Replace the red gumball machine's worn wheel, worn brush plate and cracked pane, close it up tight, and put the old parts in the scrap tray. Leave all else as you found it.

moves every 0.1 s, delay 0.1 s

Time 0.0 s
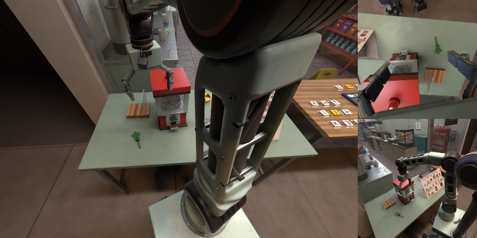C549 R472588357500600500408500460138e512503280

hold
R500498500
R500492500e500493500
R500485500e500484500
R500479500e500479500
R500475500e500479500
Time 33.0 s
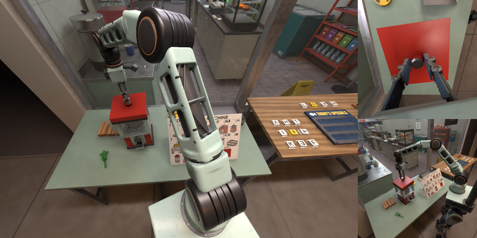C549 R431618385500600500512500401036e491528324

R499500500500559500500
R500500500500559500500
R500500500500559500500
R500500500500558500500
R500500500500558500500
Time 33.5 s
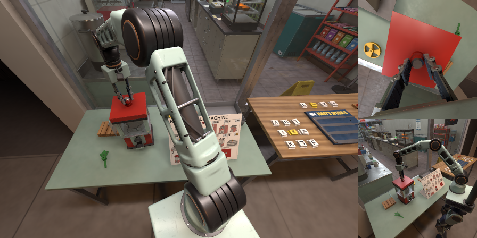C549 R431618386500600500417500444036e485527320

R500499500500560500500
R500499500500560500500
R500500500500558500500
R501500500500559500500
R500500500500559500500
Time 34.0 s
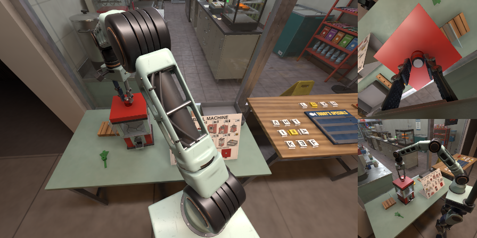C549 R431618386500600500414500551036e480527315

R500500500500558500500
R500500500500554500464e494500496
R500500500500536500500
R501501500500512500500
R501501499500479500500
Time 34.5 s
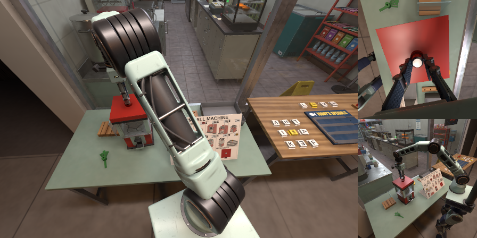C549 R432618386500600500472500596029e477527313

R501501499500453500500
R501501499500442499500
R501501499500440499500
R501501498500438500500
R501501498499438500500
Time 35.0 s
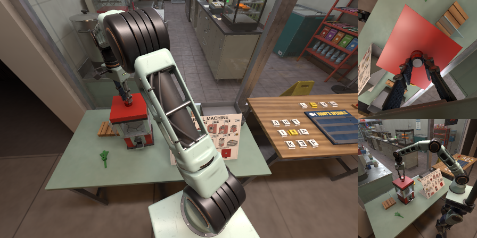C549 R431618386500600501404499528029e482526317

R501501498499439499500
R501501498499438499500
R502501498499438499500
R502501499500438499500
R502501499500439499500
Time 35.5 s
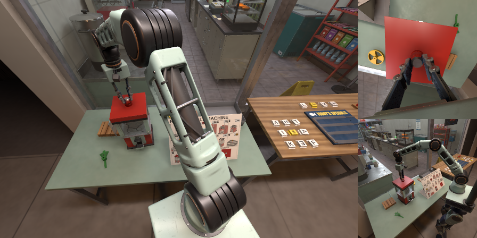C549 R430618386499600500433500426029e487527321

R502501499500438499500
R502501499500438499500
R502501499500439499500
R502501499500439499500
R502501499500439499500
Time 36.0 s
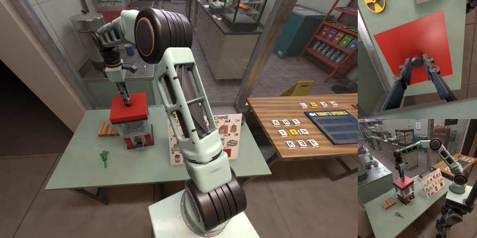C549 R430618385500600500538500408029e492529325

R502501500500439500500
R502501500500438500500
R502501500500439500500
R502501500500438500500
R501501500500439500500
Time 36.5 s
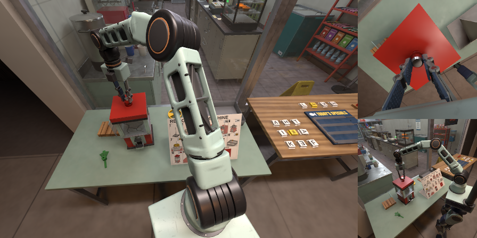C549 R431618385500600500600500495029e497531330

R501501500500444500500
R501498500500465500500e508506507
R501496500500486500500
R501496500
hold
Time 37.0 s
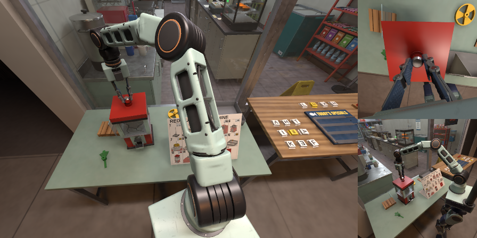C549 R432617385500600500588500548029e500533333

hold
R500486500
R502473501500501499500
R510471503500505500500
R521479507500510500500
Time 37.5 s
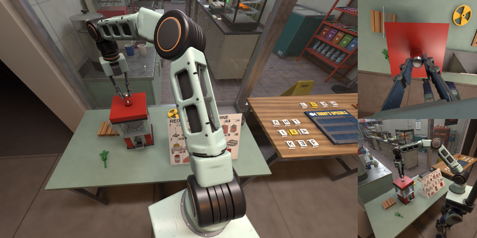C549 R433608386500600500589500545029e501531331

R533491512500515500500
R540503514500517500500
R544512517500519500500
R545519518499519500500
R542527519500520500500
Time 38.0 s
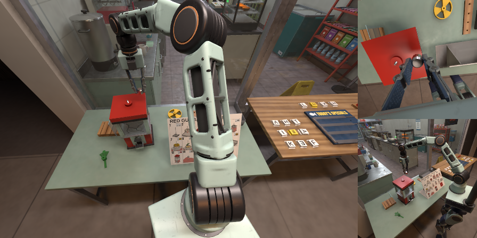C549 R454610394500600500599500514029e512527329

R536533518500519499500
R530539514500519499500
R524545512501519500500
R519549510501519500500
R516552509500519500500
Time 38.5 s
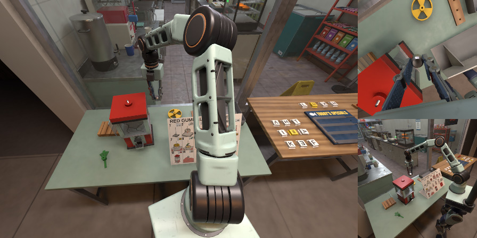C549 R470632401500600500597500478029e516532334

R514555508501518500500
R512555507501518500500
R510553506501517500500
R507553507501517500500
R506554507501517500500
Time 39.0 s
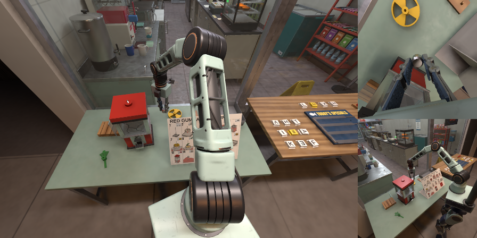C549 R475662405500600500585500447029e514544344

R505554507500517500500
R506554507500517500500
R506552507501515500500
R505548505501512500500
R503543503501508500500
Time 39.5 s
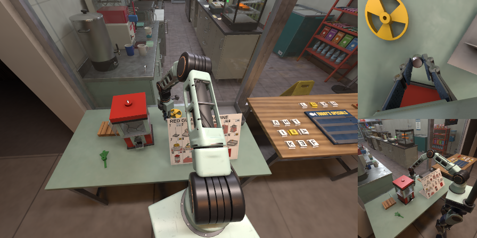C549 R478691408500600499565499424029e510563352

R502533502501504500500
R502521501
R501509501
hold
hold
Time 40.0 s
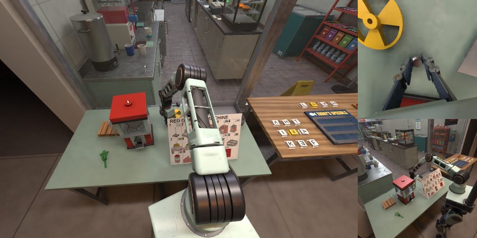C549 R479701409500600500563500422029e509570355

R500502499500500500515
hold
hold
hold
hold
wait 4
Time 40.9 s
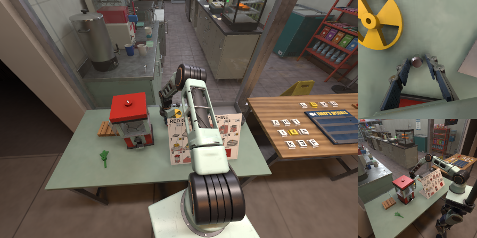C549 R479702409500600500563500422044e509570354

hold
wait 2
R501484501
R501467500500501500500
R498453497500506500500
R496448493500511500512
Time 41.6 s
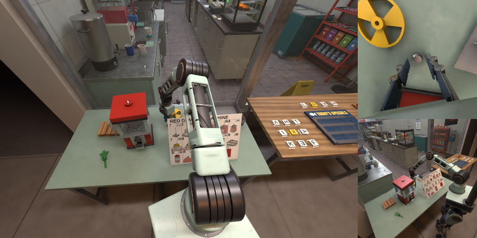C549 R479690409500600500560500420044e510561352

R494444492500515500500
R495444491499516500500
R494447491499517500500
R493447490499518500500
R492445488499518500500
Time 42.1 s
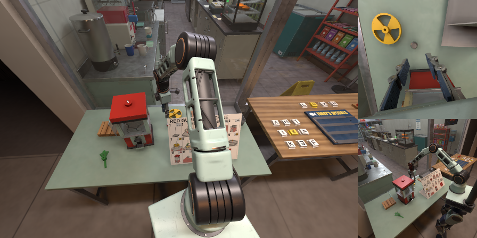C549 R476660404500600501533501406056e509539340

R492446488499517500500
R490447489499518500500
R487447489499518500500
R482448487499518500500
R478450486499518500500
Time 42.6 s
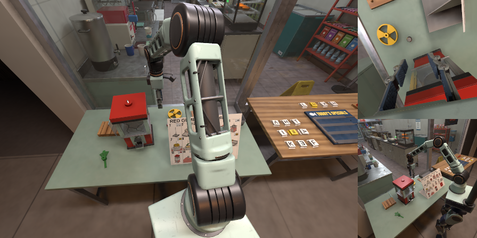C549 R469630398500600501500501400056e506525326

R472457484499517499500
R465463483499517499500
R458473483499516500500
R454482483500516500500
R452491486500517500500
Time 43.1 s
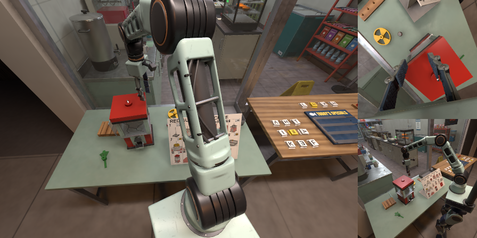C549 R449612389500600500468501405056e497521318

R452498489500518500500
R459504494499516501500
R470507498500512501500
R484505500500507501500
hold
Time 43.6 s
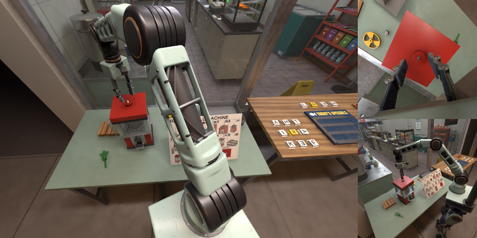C549 R430613386500600500445500416056e487526320

R500500500
R500500500500500500500
R500500500
hold
hold
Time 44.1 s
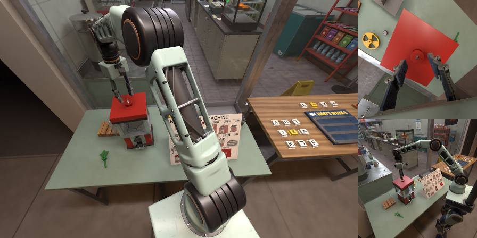C549 R430613386500600500445500416056e487526320

hold
R500511501
R500522502
R500525502
R501519500
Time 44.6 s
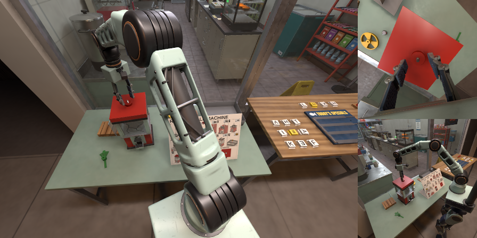C549 R430621386500600500445500416056e486528322

R501509499
hold
hold
R500500500500500500460
R500500500500500500460
R500500500500500500460
